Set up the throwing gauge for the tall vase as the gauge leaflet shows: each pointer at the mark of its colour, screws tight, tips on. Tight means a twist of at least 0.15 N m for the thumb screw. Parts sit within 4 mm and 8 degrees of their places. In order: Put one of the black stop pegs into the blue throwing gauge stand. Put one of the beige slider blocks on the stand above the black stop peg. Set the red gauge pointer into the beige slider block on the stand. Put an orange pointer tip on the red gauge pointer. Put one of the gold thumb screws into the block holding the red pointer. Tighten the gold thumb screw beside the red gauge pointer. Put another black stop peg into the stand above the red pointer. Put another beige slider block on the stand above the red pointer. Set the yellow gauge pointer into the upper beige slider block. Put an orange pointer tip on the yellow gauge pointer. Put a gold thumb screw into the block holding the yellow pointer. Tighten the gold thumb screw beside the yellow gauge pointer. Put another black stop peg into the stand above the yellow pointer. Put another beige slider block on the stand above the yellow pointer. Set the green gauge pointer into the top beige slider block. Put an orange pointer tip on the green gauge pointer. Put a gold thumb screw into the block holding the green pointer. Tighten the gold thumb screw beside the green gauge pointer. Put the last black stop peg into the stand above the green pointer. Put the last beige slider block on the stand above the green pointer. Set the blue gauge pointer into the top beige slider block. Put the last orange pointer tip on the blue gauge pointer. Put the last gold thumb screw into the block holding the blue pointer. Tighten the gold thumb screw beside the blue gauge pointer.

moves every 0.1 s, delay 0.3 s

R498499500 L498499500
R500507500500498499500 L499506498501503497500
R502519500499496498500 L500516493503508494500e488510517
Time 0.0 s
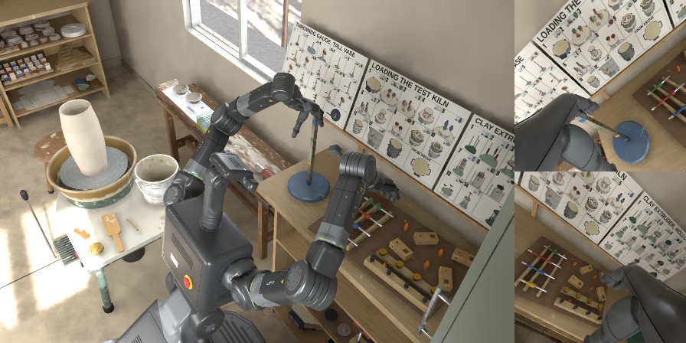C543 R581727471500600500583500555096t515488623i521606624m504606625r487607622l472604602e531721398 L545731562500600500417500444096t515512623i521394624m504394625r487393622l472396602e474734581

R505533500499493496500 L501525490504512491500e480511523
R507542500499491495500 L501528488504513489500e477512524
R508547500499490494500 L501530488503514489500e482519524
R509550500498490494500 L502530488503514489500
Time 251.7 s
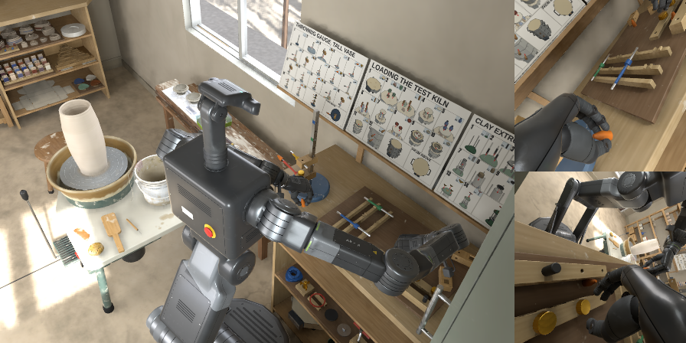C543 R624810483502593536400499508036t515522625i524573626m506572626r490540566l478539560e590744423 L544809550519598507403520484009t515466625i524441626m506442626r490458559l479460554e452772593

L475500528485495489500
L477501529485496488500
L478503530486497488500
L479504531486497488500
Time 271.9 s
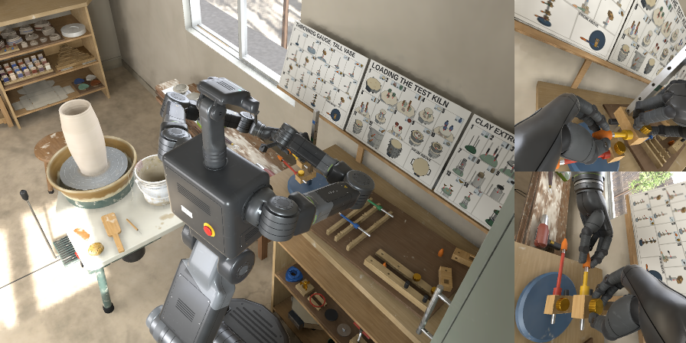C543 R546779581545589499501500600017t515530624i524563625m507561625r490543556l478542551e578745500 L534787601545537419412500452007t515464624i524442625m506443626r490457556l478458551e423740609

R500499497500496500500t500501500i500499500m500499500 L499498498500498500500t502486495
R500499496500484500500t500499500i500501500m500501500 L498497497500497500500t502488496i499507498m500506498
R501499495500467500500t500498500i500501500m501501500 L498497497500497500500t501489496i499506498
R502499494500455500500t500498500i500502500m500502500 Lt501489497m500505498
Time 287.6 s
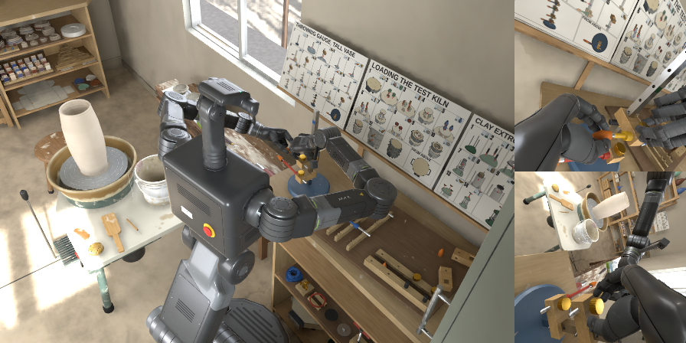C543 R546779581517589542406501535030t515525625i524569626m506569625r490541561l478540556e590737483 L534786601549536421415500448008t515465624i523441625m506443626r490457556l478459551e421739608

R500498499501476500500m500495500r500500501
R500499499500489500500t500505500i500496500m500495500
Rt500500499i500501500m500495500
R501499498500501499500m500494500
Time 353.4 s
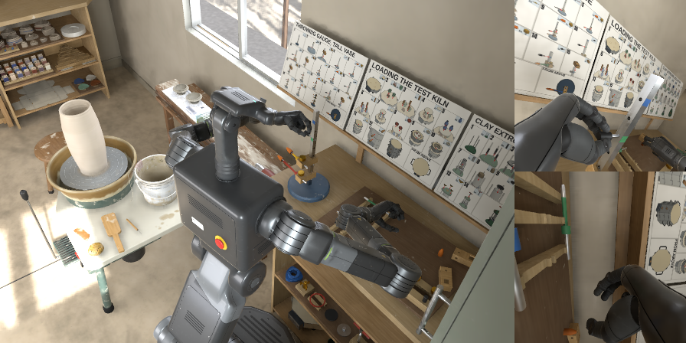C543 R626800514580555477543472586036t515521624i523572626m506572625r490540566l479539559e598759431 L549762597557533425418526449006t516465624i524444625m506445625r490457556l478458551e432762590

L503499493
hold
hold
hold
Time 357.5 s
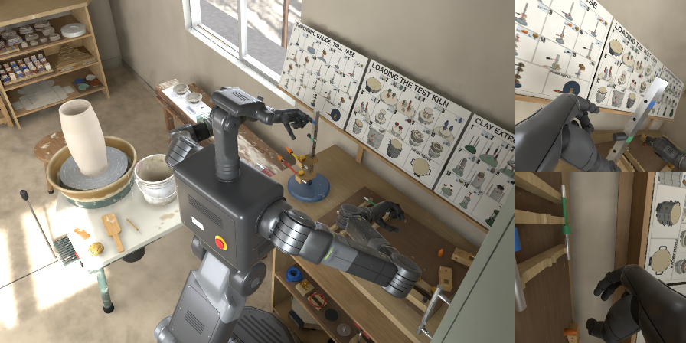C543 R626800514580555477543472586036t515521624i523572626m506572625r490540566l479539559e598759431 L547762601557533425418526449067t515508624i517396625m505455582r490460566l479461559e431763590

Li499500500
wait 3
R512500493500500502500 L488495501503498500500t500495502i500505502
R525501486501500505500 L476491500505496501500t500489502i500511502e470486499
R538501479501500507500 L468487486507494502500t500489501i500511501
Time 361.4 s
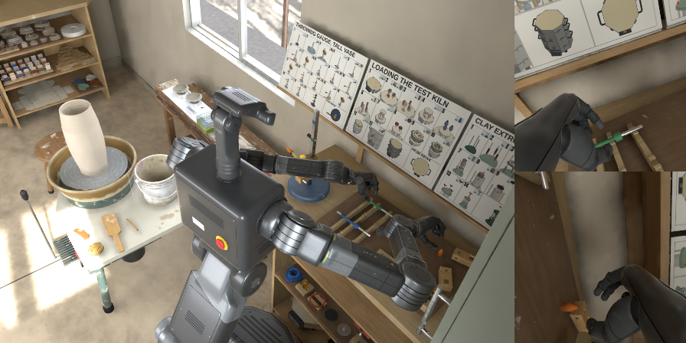C543 R657803498568570479548479585036t515521624i523572626m506572625r490540566l479539559e598746414 L612801548540591486426523437015t515474624i515432625m506457575r490460566l478461560e498768563

hold
hold
L498499501
hold
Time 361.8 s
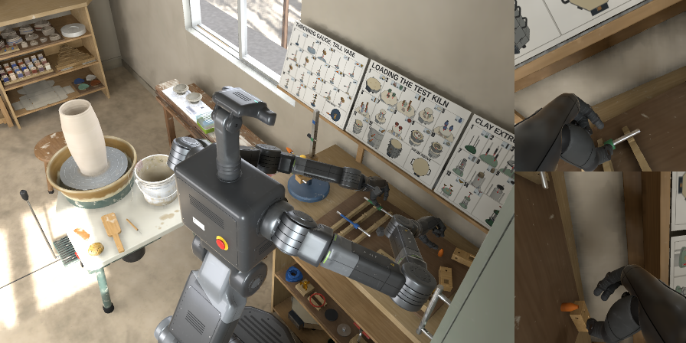C543 R657803497568570479548479585036t515521624i523572626m506572625r490540566l479539559e598746414 L620807548532594494426521437015t515474624i515432625m506457575r490460566l478461560e509759555

hold
hold
hold
hold
L497506502500499500500e502498499
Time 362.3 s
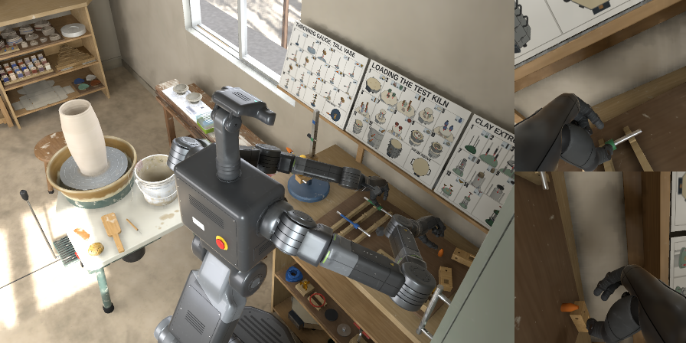C543 R657803498568570479548479585036t515521624i523572626m506572625r490540566l479539559e598746414 L620807549532594494426521436015t515474624i515432625m506457575r490460566l478461560e508759556

L497513502500498500500e503497498
L498514502
L499512500501499501500
L498511500
L498510499501500501500t500498500i500502500
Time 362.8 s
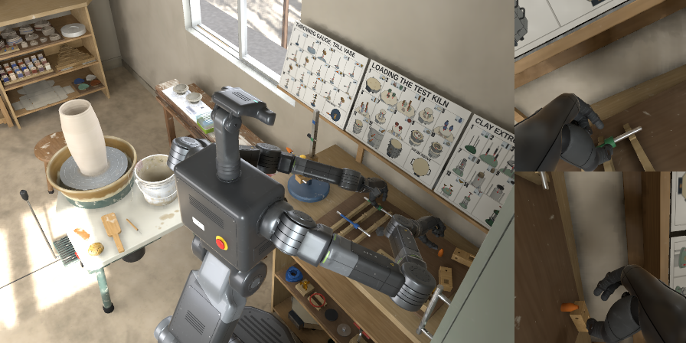C543 R657803498568570479548479585036t515521624i523572626m506572625r490540566l479539559e598746414 L619810549532594494427521435015t515474624i515432625m506457575r490460566l478461560e509759556

L498506500t500495500i500504500
R499499500 L499501500i500504500
Lt500496500i500504500
L498499500499500499500t500497500i500504500
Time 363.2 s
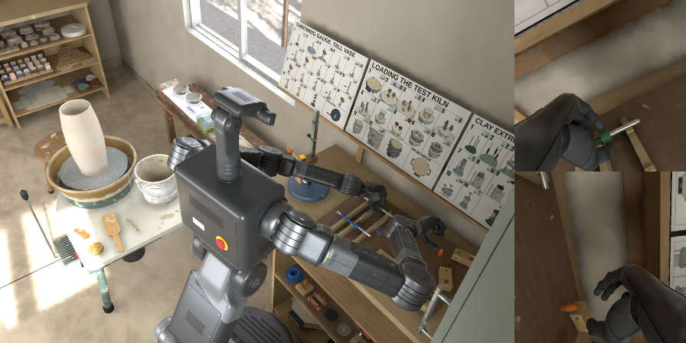C543 R657803498568570479548479585036t515521624i523572626m506572625r490540566l479539559e598746414 L619815549531595495427521435014t515474624i515433625m506457575r490460566l478461560e510760553

Lt500497500i500505500
Lt500496500i500501500
Lt501496499i501504499m500500499l500500499
L499498500500500499500t501491497i502510496m500500497r500500497l501500497
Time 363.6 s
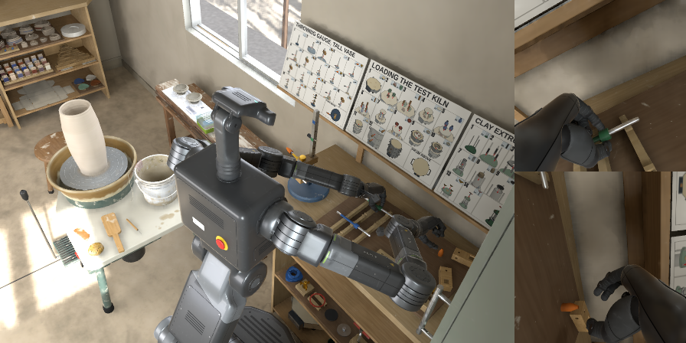C543 R657803498568570479548479585036t515521624i523572626m506572625r490540566l479539559e598746414 L620816549531595495427521435007t515469624i515437625m506457575r490460566l478461560e510760553

L499495500t501487496i502515495
L499491500t501487496i502513496m500500497r500500497l501499497
L498487500t501486496m500500497r500500497l501500497
L498484501m500500497r500500497l500500498
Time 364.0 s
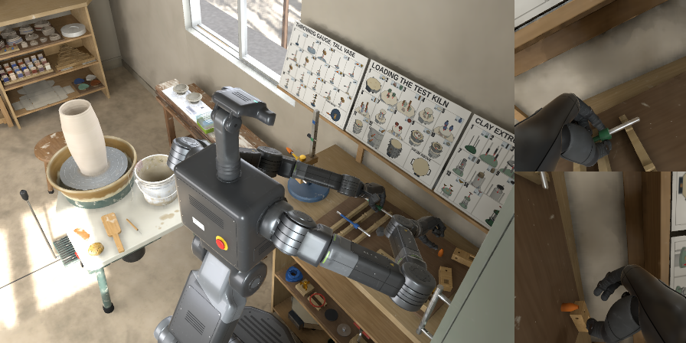C543 R657803498568570479548479585036t515521624i523572626m506572625r490540566l479539559e598746414 L619816549532595495427521435005t515468624i516439625m506457573r490460565l479461559e509760553

L498479501m500500497r500500497l500500498
L499478500e503485508
L499484499m500500497r500499497l500499498
hold
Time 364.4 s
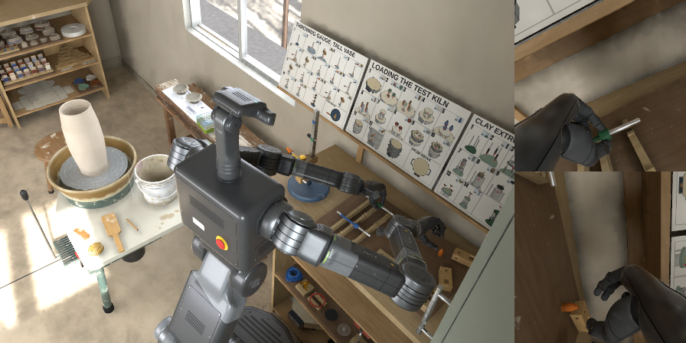C543 R657803498568570479548479585036t515521624i523572626m506572625r490540566l479539559e598746414 L619813549532594495427521435004t515467624i516440625m506456570r490460562l479461555e509759555

Lm500500497l500499498
Lm500500497r499499498
hold
R503498496501501498500t500494500i500505500m500505501 L493494502500501500500
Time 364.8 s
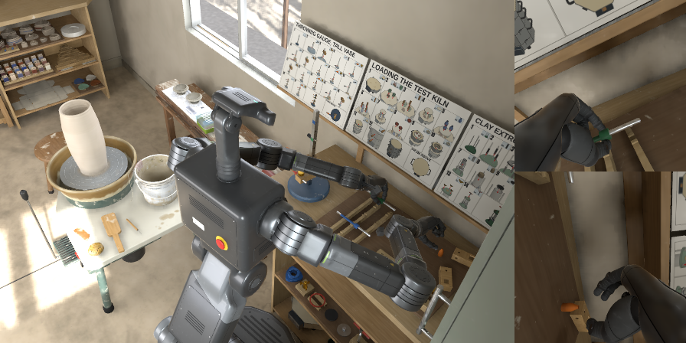C543 R657803498568570479548479585036t515521624i523572626m506572625r490540566l479539559e598746414 L620806549532594495427521435004t515467624i516440625m507456566r490459558l479460553e509755557

R511497488502502495500t500493500i500507500m500507501 L483487504500501501500t502487496m500499499r500498499l500499499
R522499483502503492500m500506500 L473478506500501502500
R532504484501505491500 L465472507501502502500
R540508489499506492500 L459469507502502503500e475488535
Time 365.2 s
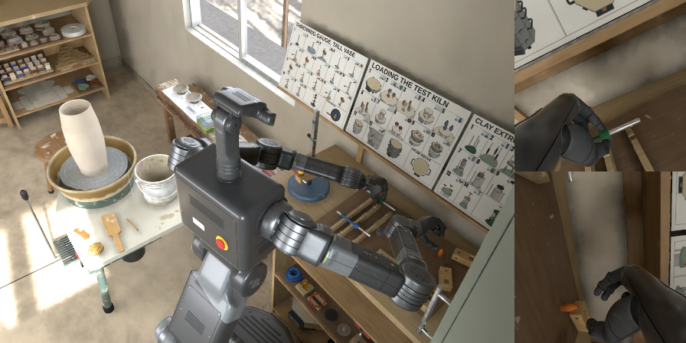C543 R657803498568570479548479585036t515521624i523572626m506572625r490540566l479539559e598747414 L619806549532595494427521435004t515467624i516440625m507456563r490459556l478459551e509755558

R541509495498506495500 L456468506502502503500e474486533
R536505501497506501500 L455470504501502503500e473486530
R525500504497504508500 L453470503501502503500
R513498505498502514500 L451472502502502504500
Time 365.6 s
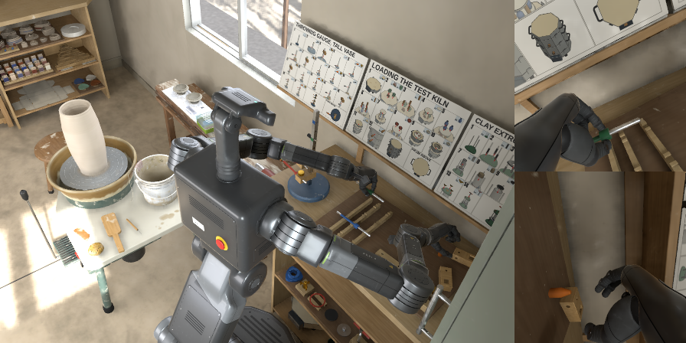C543 R668804491574563476550472582049t515515624i523579626m506579625r490540566l479539559e598749414 L608797552530595495425520437005t515467624i516440625m507455563r490457556l478458550e500753572

R504498504500500516500 L451473502502503504500
R500498503502499513500 L451475503501503504500
R498498501502499507500 L450476505500503503500e467485521
L449478507500503503500e464484520
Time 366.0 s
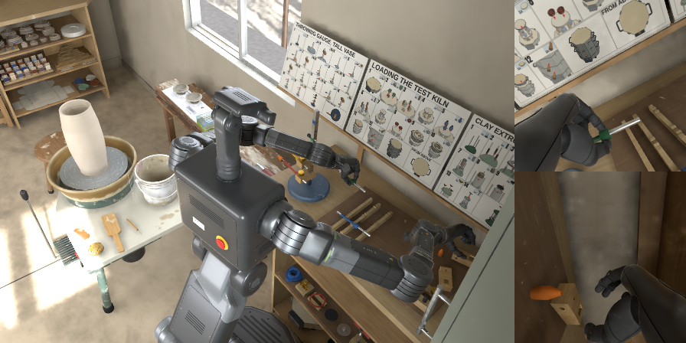C543 R682807491566568468558480579050t515515624i523579626m506579625r490540566l479539559e600749422 L587784554526597497423519439005t515467624i516440625m507455563r490457556l478458550e488748584

L449481509499503503500e460486518
L449483513498503503500
L450486518498504503500
L452489523497505503500
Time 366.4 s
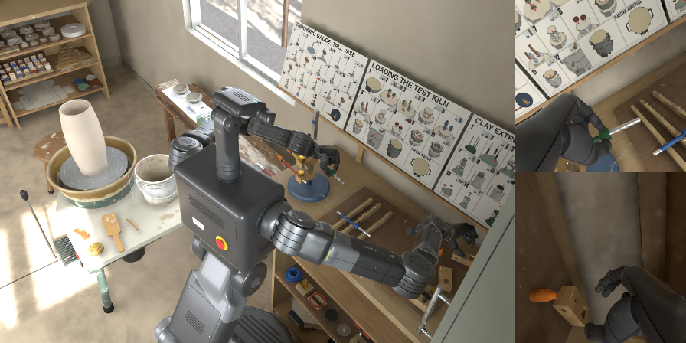C543 R681807492558576470560486579050t515515624i523579626m506579625r490540566l479539559e601747423 L570776556523597497420517442005t515467624i516440625m507455563r490457556l478458550e474742593

L454493529495505502500
L458496535494505502500
L463499540494505502500e438489497
L470501544494504501500e447489494
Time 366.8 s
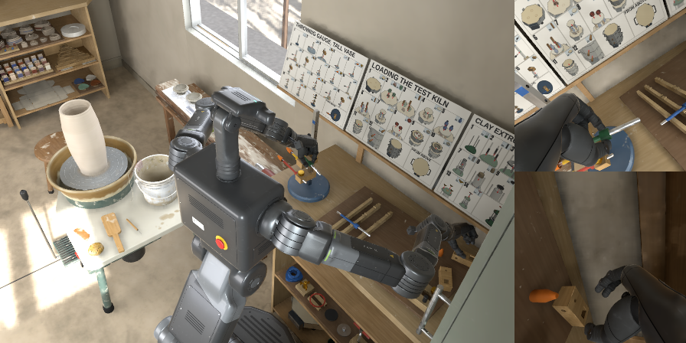C543 R681807492558576470559486579050t515515624i523579626m506579625r490540566l479539559e601747423 L550770562519598495417513446005t515467624i516440625m507455563r490457556l478458550e453738599

R500499500e501497502 L475504549494504501500t503486496e458492492
L480505550494504501500
L484505550494503501500
L488505543495503500500
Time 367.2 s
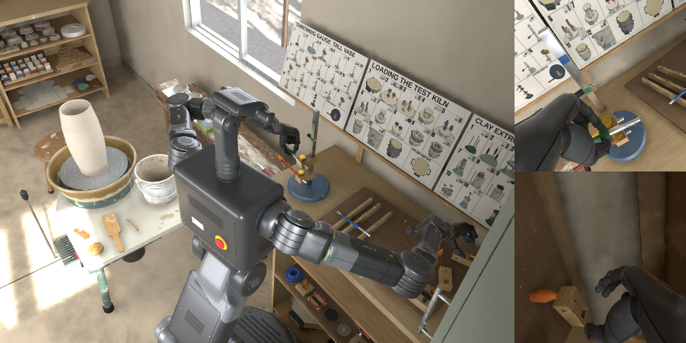C543 R681807492558576470559486579050t515515624i523579626m506579625r490540566l479539559e601747423 L532769579515598485413506451005t515467624i516440625m507455563r490457556l478458550e428735598

L492503535497502500500
L495502523498501500500
L497500510
hold
